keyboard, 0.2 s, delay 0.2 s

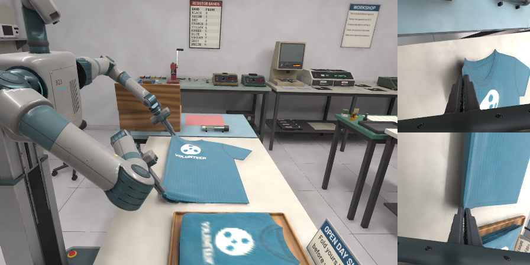R -136 594 899, 55 83 1, 83 -55 1, 4. L -148 594 1543, 55 83 1, 83 -55 1, 4. Base. Camera 651, 1 35 94, 100 -3 0

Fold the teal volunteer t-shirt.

R> a19 f8 x3 L> a19 f8 l1 x3
